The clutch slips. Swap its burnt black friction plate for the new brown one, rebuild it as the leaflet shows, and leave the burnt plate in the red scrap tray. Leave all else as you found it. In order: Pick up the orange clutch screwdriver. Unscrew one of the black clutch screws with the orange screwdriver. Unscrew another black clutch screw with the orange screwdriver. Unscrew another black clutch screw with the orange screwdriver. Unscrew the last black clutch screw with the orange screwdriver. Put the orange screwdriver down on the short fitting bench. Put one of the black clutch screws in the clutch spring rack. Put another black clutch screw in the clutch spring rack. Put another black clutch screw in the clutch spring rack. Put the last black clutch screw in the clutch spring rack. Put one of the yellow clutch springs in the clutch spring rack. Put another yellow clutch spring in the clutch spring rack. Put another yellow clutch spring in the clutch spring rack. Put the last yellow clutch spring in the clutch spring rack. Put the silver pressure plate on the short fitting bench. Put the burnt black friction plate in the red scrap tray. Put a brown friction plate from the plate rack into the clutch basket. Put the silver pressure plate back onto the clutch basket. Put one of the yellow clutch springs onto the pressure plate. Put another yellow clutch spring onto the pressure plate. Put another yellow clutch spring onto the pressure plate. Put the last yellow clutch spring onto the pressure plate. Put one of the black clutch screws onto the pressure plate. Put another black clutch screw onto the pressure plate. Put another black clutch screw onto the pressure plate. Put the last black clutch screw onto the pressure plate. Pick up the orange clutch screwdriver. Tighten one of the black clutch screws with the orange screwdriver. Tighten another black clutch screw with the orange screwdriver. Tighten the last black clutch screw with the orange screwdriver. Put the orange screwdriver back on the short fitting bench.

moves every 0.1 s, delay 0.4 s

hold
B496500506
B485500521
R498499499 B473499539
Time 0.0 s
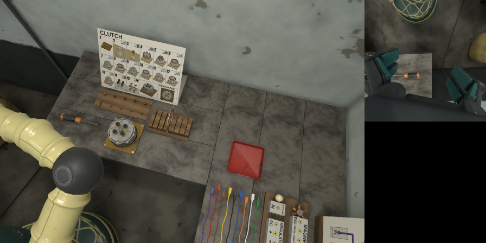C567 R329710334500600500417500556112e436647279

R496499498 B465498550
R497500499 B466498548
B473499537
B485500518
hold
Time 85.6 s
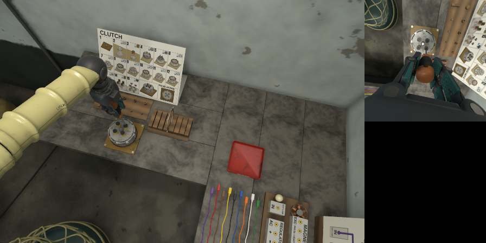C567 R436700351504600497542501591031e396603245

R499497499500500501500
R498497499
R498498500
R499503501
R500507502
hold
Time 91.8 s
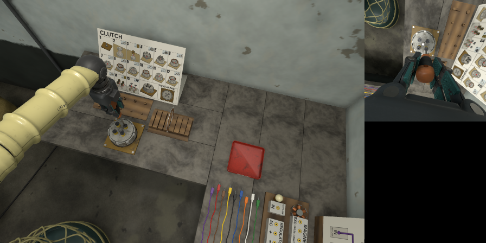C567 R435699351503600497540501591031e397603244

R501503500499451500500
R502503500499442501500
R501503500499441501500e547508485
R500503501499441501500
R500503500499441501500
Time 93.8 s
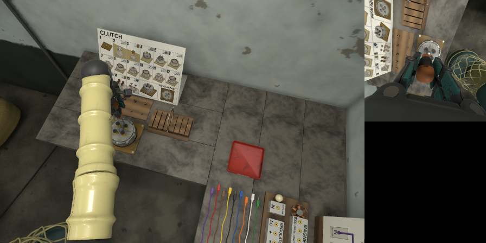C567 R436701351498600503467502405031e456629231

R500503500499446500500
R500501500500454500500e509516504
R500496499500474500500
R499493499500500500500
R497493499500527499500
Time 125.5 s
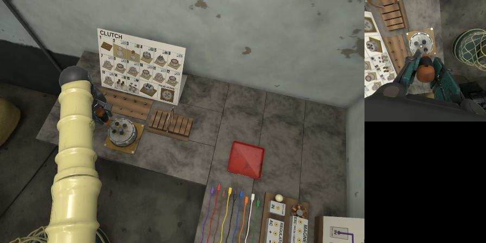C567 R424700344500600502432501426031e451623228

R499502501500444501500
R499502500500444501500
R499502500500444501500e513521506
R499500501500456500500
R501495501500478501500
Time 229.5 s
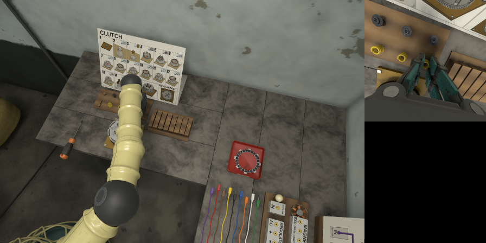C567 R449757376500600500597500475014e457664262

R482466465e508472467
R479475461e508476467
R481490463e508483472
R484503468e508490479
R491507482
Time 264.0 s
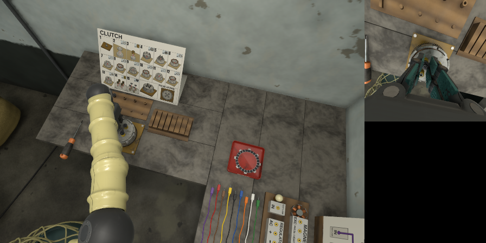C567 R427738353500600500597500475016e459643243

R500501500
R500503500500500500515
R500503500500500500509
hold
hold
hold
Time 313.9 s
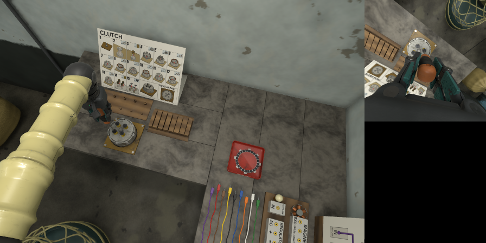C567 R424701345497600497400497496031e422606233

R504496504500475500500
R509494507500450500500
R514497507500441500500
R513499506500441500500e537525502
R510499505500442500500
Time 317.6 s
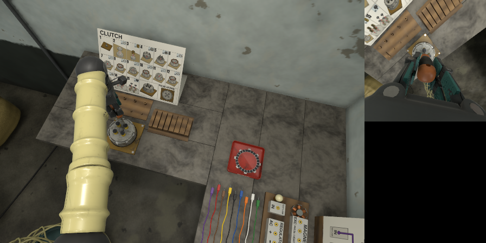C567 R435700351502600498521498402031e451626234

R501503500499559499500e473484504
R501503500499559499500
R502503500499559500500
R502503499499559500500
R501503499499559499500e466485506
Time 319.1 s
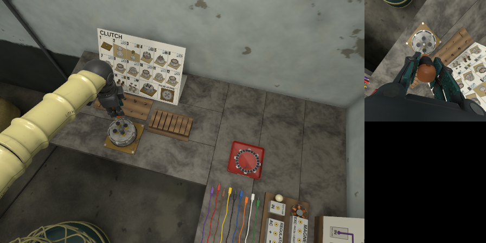C567 R437700350497600503492496600031e399602242

R500496500500458499500
R500499501500445500500
R500500501500442501500
R500500501500442501500e548507487
R499499501500442501500
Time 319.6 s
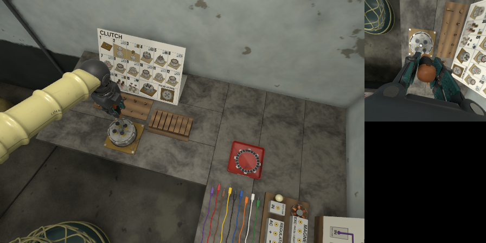C567 R436699350499600503537498593031e388602246

R500499501500443501500
R499500501500443500500
R498500500500442500500e538514494
R498499500500441500500
R499500500500442501500
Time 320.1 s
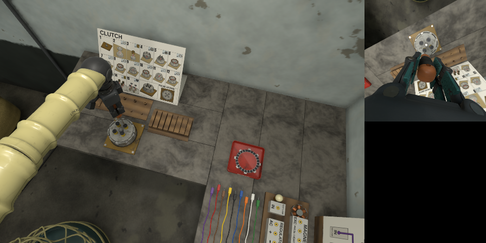C567 R436699351497600501436497577031e411604239

R498500500500443501500
R498500500500443500500e529518497
R498499499500441500500
R499500499500442500500
R498500499500442500500
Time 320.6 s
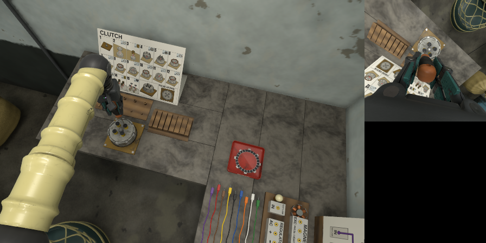C567 R436699351498600497401498490031e431612236

R498500499500442500500e525519497
R499500499500442500500
R501500499500443501500
R500500499500444501500e522519497
R499500499500445500500
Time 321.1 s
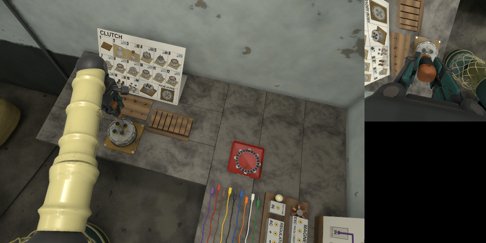C567 R435699350502600497473497404031e444621234

R500500499500446500500e518519498
R500502499500459500500
R501507500500482500500
R501506501500496500500
R500503501
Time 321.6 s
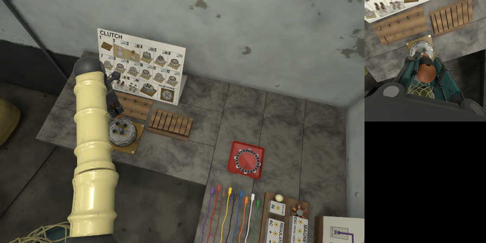C567 R435699350503600500564498423031e456631232

hold
hold
R500503501499523500500e493494503
R499503501499547500500
R499503502499556499500e481483506
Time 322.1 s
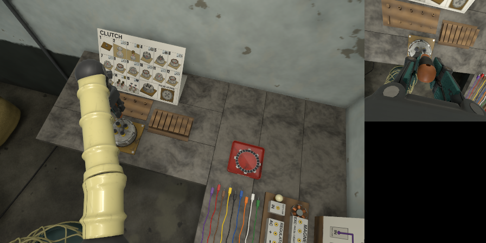C567 R436700350503600502592498461031e460635232

R499503502499556499500
R500503502499557500500
R500503501500558500500e479482504
R500503501500560499500
R500503501499559499500
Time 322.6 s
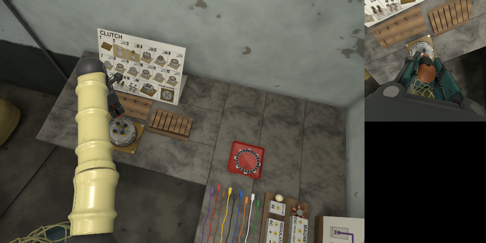C567 R435700350503600499550497413031e456631233

R501503501499559499500e475483505
R501503501499559499500
R502503500499559499500
R502503500499559499500e471483504
R501503499499560499500
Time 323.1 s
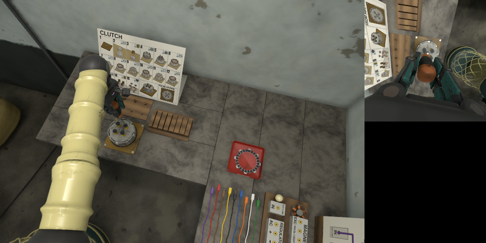C567 R436700351500600497448497415031e444621235

R501503499499560500500
R501503499499560500500
R500503499499559499500e463485507
R500504498499559499500
R500504498499560500500
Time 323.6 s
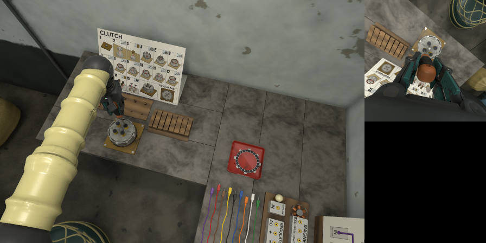C567 R436700351497600498400497496031e430612237

R500504498499559500500
R499504498499559500500e454494513
R499504498499559499500e453496514
R499503499499558499500
R500499499498540499500
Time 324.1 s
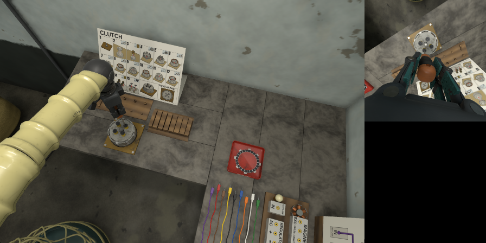C567 R437701351496600502461496592031e410604240

R499494499498515499500
R500494500499484499500
R501495500500459500500
R500499501500446500500
R500500502500442501500e548504486
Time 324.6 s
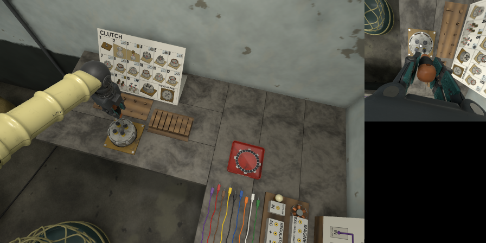C567 R436700350499600503546498589031e388602246

R499500501500442501500
R500499501500443501500
R499499501501442501500
R498500501500442500500e540514492
R499500500500442500500
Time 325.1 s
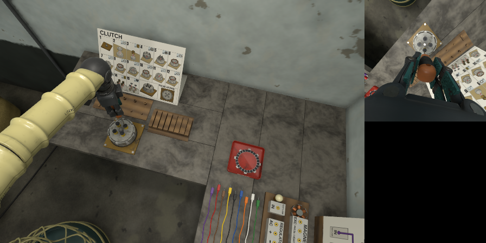C567 R436699350497600501465498593031e403602241

R499500500500443500500
R498500501500442501500
R498500501500442501500
R498500500500442500500e530519497
R499500499500442500500
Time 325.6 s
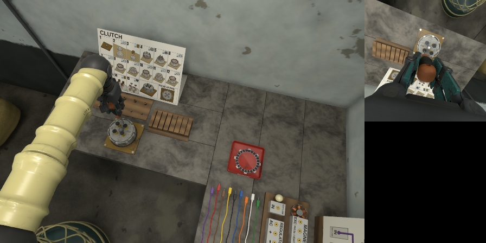C567 R436699351497600498401498512031e425609237

R499499499500443500500
R498500500500443500500
R498500499500442500500e524519498
R499500498500442501500
R500500498500443501500
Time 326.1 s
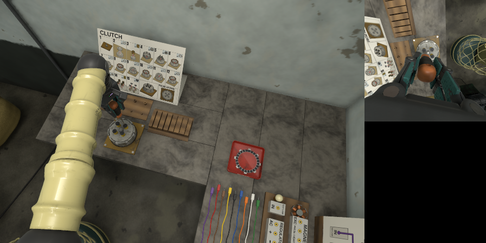C567 R435699351500600496443497418031e441618235

R499499499500444500500e520518498
R499499499500445500500
R500500499500445500500
R501503500500459500500
R502507500500482500500e509511501
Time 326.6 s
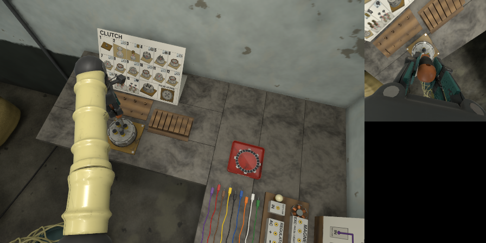C567 R435699350503600499546497411031e453628233

R501506501500496500500
R500505501
hold
hold
R499501500
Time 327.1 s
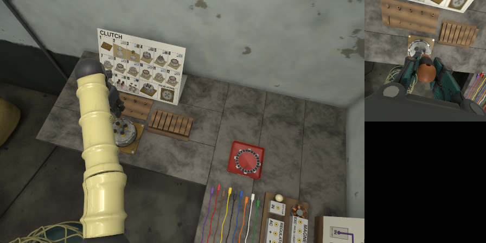C567 R436700350504600501592497460031e460635232

R499498500
R498498500
R497499500
R498503500
R500506501
R501505501
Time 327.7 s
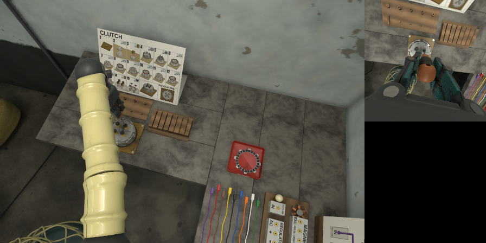C567 R435700350504600501592497461031e461636232

hold
hold
R500503500500523501500
R500503501500546501500e487487503
R498503501500554500500
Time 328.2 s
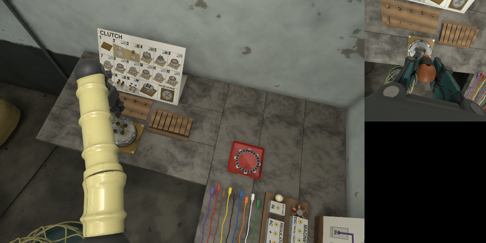C567 R435701350504600501592497460031e460635233

R498504501499556500500e481484505
R499504501500557500500e481484505
R500504502500558500500e480484505
R501504502500559500500e478483505
R501504501499559500500e476483505
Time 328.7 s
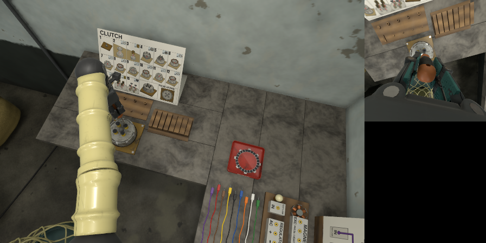C567 R435701351504600500559498419031e456631233

R501504501499559500500e476483504
R501504500499559499500e474482504
R501504500499559499500e472482504
R501504499499559499500e471483504
R501503499499559500500
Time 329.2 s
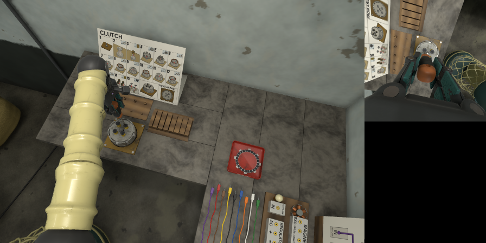C567 R435701351501600497457498410031e445622235

R501503499499558500500
R501503499499559500500
R500503499499559500500
R500503498499559500500e463487508
R500503498499559500500
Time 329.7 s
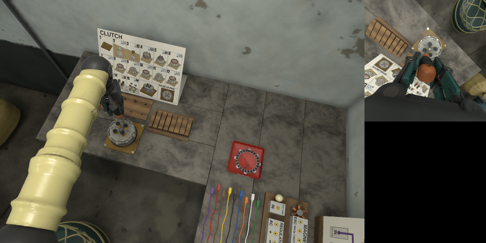C567 R436701351498600498401498486031e431612236

R499503498499559500500
R499503498499559500500
R498503498499558499500e453495514
R498503498499558499500
R499499499499540500500
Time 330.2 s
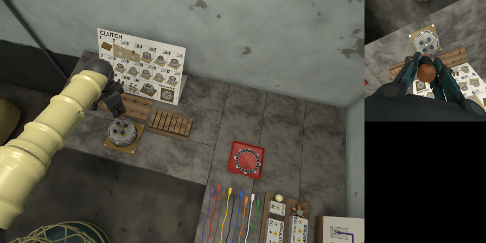C567 R437701351496600501442497581031e411604239

R499494499498515500500
R500494500499484499500
R500496500500458499500
R499498501500445500500
R500500502500442501500e549506487
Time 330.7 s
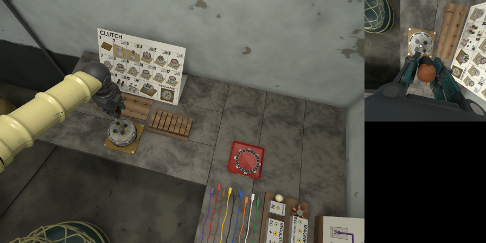C567 R436701350499600504545497589031e389602245

R500500502500442501500
R500499501500442501500
R499499501500443501500
R499500501500442500500e540514494
R499500501500443500500
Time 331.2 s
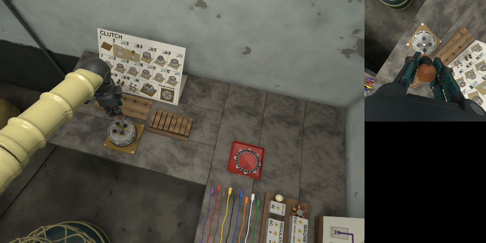C567 R436699350498600501475498597031e404602241

R499500500500443501500
R498500500500442501500
R498500500500442500500e530518496
R498500500500442500500
R498500499500442500500
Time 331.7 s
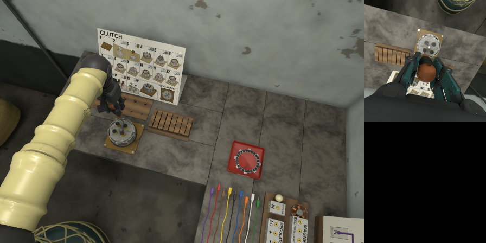C567 R436699351497600498406498533031e425609237

R499500499500443500500
R499500499500442500500e526519497
R499499499500442501500
R499500499500442501500
R499500498500443500500e521518497
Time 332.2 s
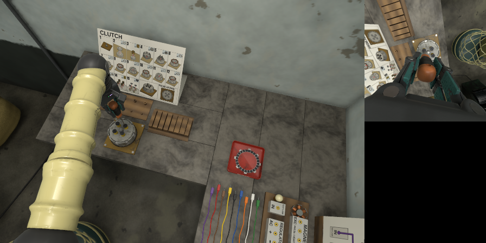C567 R435699351501600496435498424031e441618235

R499500498500444500500
R500500499500445500500
R500501499500445500500e519520498
R500502500500459500500
R502507501500482500500
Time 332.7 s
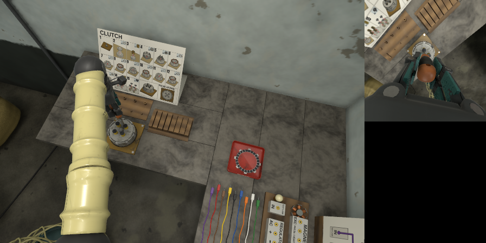C567 R435699350503600499537497407031e453628233

R501507501500496500500
hold
hold
R500503501499523500500
R499503501499546500500e486486505
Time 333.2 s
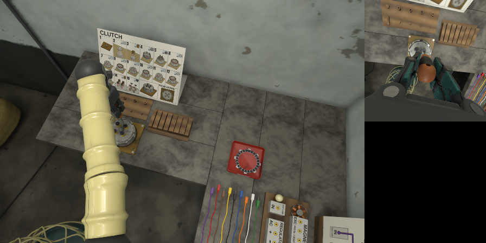C567 R435700350503600502592498460031e461636232

R498503501499556500500
R499503501499556500500
R500503502499558500500e479483506
R499503502499559500500
R499503502499559499500
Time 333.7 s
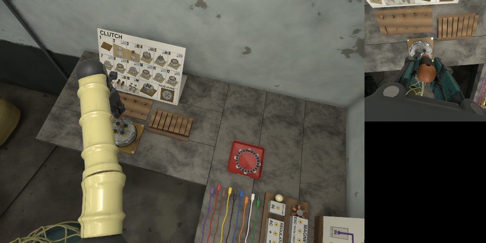C567 R436701350503600501581498441031e459633233

R500503501499559499500e477483504
R501503501499559499500
R502503500499559500500
R501503500499559499500e474483504
R501503499499560499500
